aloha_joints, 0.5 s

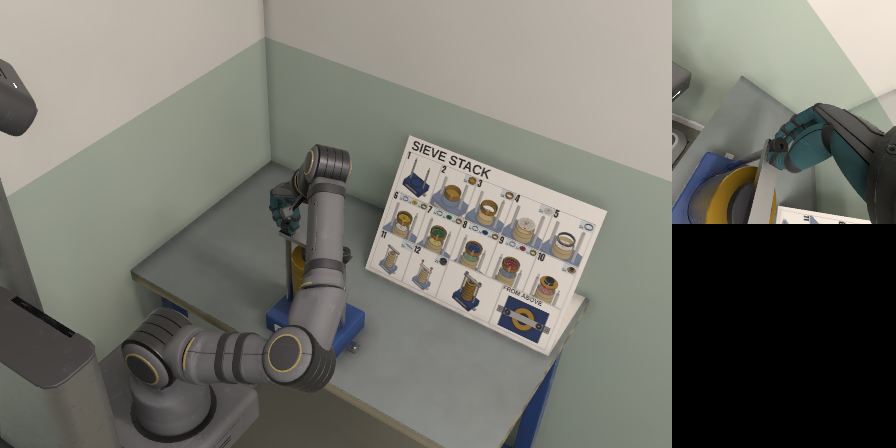R joints 85 75 125 106 -41 88 -34, 373 -21 242, -1 -1 -100, 31 95 -1, 19, tips 13 23 104, 18 55 105, 4 56 105. Torso joints 427. Base. Camera -506 -713 1207, 63 42 -65, 56 -83 1
[1.481, 1.306, 2.174, 1.849, -0.711, 1.530, -0.598, 0.24, 0.013, 0.023, 0.104, 0.018, 0.055, 0.105, 0.004, 0.056, 0.105, 0.427, 0.000, 0.000, 0.000]

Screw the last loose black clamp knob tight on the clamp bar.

[2.073, 0.832, 2.453, 2.219, -0.916, 1.124, 0.761, 0.02, 0.017, 0.055, 0.090, 0.016, 0.033, 0.096, 0.003, 0.043, 0.100, 0.428, 0.000, 0.000, 0.000]
